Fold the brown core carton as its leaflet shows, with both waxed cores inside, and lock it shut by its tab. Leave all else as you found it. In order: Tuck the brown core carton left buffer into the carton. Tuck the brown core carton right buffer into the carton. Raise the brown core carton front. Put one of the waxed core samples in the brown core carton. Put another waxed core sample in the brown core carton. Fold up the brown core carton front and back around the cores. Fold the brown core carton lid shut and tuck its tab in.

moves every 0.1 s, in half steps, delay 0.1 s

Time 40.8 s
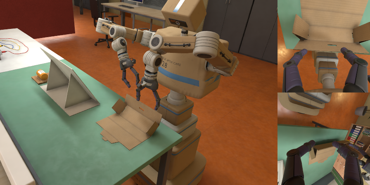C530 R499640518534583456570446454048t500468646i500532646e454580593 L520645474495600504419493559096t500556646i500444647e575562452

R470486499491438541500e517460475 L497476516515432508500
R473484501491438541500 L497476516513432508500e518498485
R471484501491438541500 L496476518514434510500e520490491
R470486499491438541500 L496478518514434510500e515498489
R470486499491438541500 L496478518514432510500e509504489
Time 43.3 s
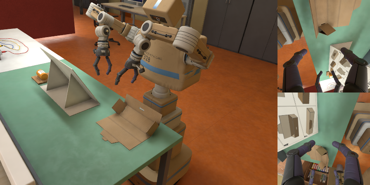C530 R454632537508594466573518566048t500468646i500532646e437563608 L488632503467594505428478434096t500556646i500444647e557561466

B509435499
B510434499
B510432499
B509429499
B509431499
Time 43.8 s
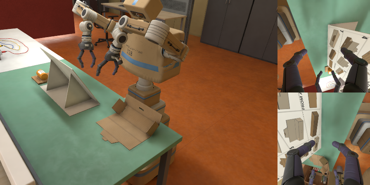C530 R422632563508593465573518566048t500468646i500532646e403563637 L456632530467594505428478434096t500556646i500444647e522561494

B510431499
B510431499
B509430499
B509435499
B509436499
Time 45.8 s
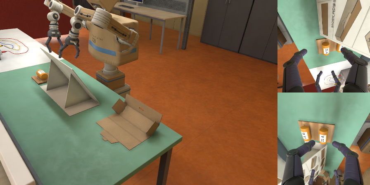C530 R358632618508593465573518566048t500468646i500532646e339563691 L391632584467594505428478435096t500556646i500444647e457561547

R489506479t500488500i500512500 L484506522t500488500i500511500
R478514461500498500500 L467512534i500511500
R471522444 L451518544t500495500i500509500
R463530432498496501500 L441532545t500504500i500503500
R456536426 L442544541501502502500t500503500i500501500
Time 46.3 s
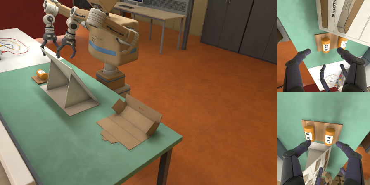C530 R352636607509594466572517567070t500456646i500543646e339565684 L382636592467594505427478435073t500546646i500456647e449562554

R457540430498498501500 L451552529t500499500
R464536438496498501500 L460552518501500504500i500505499
R474526454496498501500 L473540509t500486499i500520497
R484516472 L487522504t500499500i500501500
R494508487 L496510501t500501500i500494501
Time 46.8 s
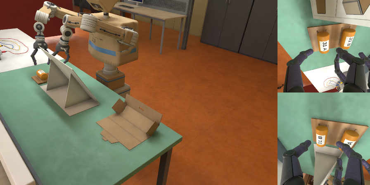C530 R342646591511593465571517569071t500456646i500543646e341573669 L370649597467594506427478435057t500540646i500466645e437571563

R501500496
hold
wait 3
R503496501 L503496501
R503496503
hold
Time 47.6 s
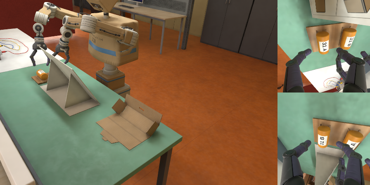C530 R341647590510593465571518568071t500456646i500543646e341574668 L369650598466594506427478435071t500544646i500457647e437572563

L503498501
hold
hold
R502510493500502500500 L498510501503498501500
R504524486500504500500 L492524501
R506538479500504500500 L487538500500498500500
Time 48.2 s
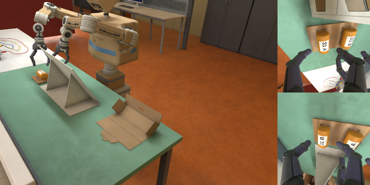C530 R341648590510593465571518568071t500456646i500543646e342575667 L369651598466594506428478434071t500544646i500457647e436574563

R506546479500504500500 L488546502
R508546485 L491546503500498500500
R506538492 L495538504
R505528496 L499528504
R504518499e502508493 L501520504
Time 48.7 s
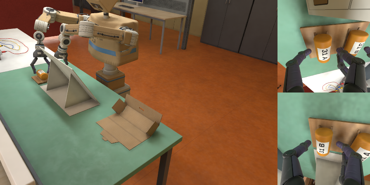C530 R342661585510593465573518566071t500456646i500543646e342583661 L365664598466594506429479433071t500544646i500457647e432582565

R503506501 L503508501
L502500499
hold
hold
Rt500506500i500494500 Lt500494500i500506500
R501498502t500512500i500488500 L504498499t500488500i500512500
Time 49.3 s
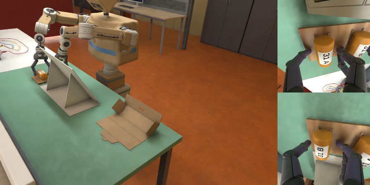C530 R342663585509593464573518566071t500456646i500543646e343583661 L365666598466594506429478433071t500544646i500457647e432583565

R501498504501502502500t500512500i500488500 Lt500488500i500512500
Rt500512500i500488500 L503500501t500488500i500512500
Rt500502499i500497499 Lt500497500i500505499
Rt500509498i500487497 L503498501t500491498i500515496
Rt500518494i500474491 Lt500481494i500528490
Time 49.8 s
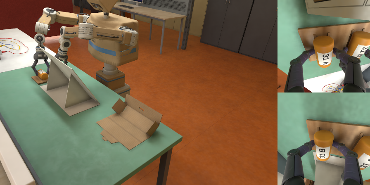C530 R342663585508593465573518565046t500468646i500531646e342583661 L365667598466594506429478433045t500532646i500470647e432584565

Rt500526491i500465486 Lt500473490i500536484
Li500535485
Rt500528490i500462484 Lt500472490i500538484
hold
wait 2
L504494501
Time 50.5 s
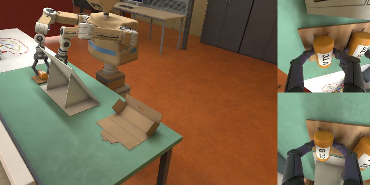C530 R342663585508593465573518566042t500470645i500528646e342583661 L365667598466594506429478433041t500529645i500471646e432584565

hold
hold
hold
R503490503 L502486499
R503480503 L502476499
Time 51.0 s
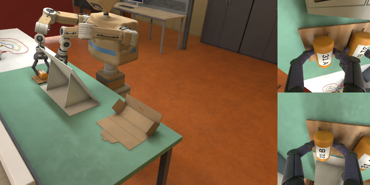C530 R342663585508593465573518566042t500470645i500528646e342583661 L365667598466594506429478433041t500529645i500471646e432584565

R506464506 L506462500
R508450512 L514446497
R515436525499500498500 L523434492e520456489
R524422540 L530424483500502500500e529450480
R535418554502500499500 L538422475e537454471
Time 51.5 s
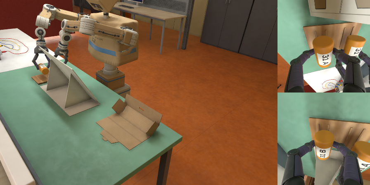C530 R344651589509593464573518565042t500471645i500529646e342577666 L368654597466594506429478433041t500529645i500471646e435576564

R544422561504500499500 L546424468501504497500e543458464
R549434564503500497500 L555432456e551464456
R550444561 L560440446503502497500e559468449
R545456552503500497500 L559454444
R538468544 L556466447
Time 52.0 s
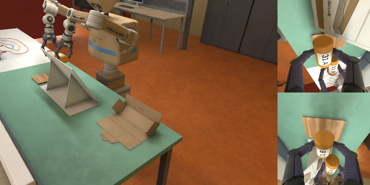C530 R355633606509593465574517565041t500471645i500529646e340565680 L381636586467594508427480435041t500529645i500471646e449564553

R530478532 L544476460501500497500
R521484518501500497500 L527486474
R510492509 L515492487
hold
R503496503
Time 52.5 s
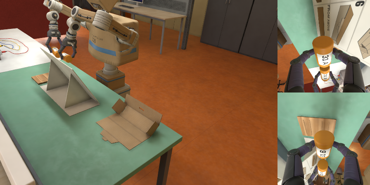C530 R360630612511594466574515565041t500471645i500529646e340563686 L390632578468594508427481435041t500529645i500471646e459563545

hold
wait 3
L503498501
hold
L503496501
hold
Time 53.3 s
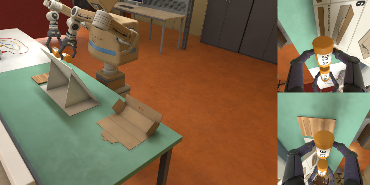C530 R360630612511594467574515565041t500471645i500529646e340563686 L389633578468594508427481435041t500529645i500471646e459563545

hold
B500501500
B499506500
B498512500
B497519500
B495526501
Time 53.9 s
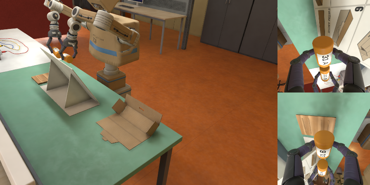C530 R363630610511594466574515565041t500471645i500529646e342563684 L392633576468595508427481435041t500529645i500471646e461563543

B494532501
B494537501
B493542501
B492549502
B491554502
